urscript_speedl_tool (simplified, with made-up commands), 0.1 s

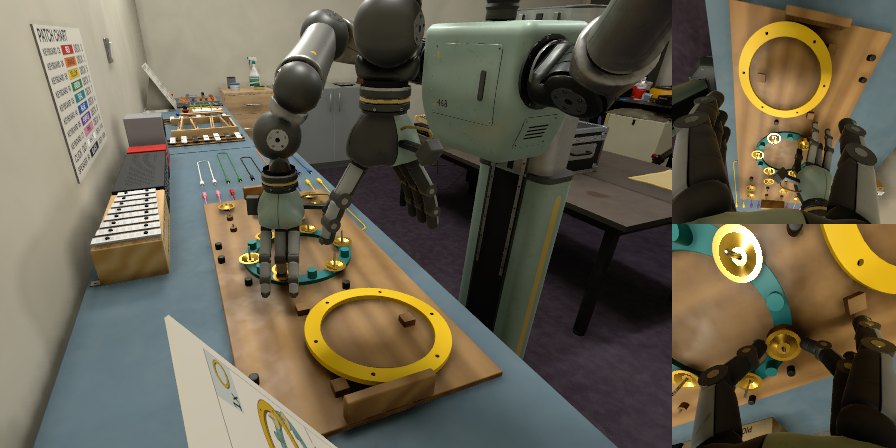R -93 373 607, 0 100 -3, 1 -3 -100, 38, tips 0 -29 145, 23 82 144, 0 26 147, -23 80 144. L 57 226 477, 0 100 0, -90 0 -43, 126, tips 0 76 145, 23 -74 147, 0 -74 147, -23 -74 147. Base. Camera 1239, 0 43 90, 100 0 0

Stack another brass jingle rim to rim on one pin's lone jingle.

right: speedl(in_tool([-0.003, -0.002, 0.024, 0.00, 0.00, 0.00]), a=5)
right: rq_move(209)
right: set_thumb([0.000, 0.000, 0.000])
right: set_index([0.000, 0.000, 0.000])
right: set_middle([0.000, 0.000, 0.000])
right: set_ring([0.000, 0.000, 0.000])
left: speedl(in_tool([0.000, 0.000, 0.000, 0.00, 0.00, 0.00]), a=5)
left: rq_move(0)
left: set_thumb([0.000, 0.000, 0.000])
left: set_index([0.000, 0.000, 0.000])
left: set_middle([0.000, 0.000, 0.000])
left: set_ring([0.000, 0.000, 0.000])
set_base([0.000, 0.000, 0.00])
